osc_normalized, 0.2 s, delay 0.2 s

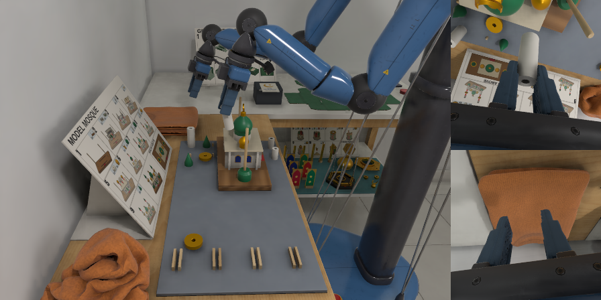R 624 -297 129, 33 6 -94, -17 98 0, 40. L 517 82 225, 27 3 -96, -13 99 -1, 23. Base. Camera 556 904 574, -4 -86 -51, -100 4 2

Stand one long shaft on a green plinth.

[0.000, 0.000, 0.000, 0.000, 0.000, 0.000, 0.16, -0.120, 0.116, 0.137, 0.006, -0.131, -0.068, 1.00, 0.000, 0.000, 0.000]
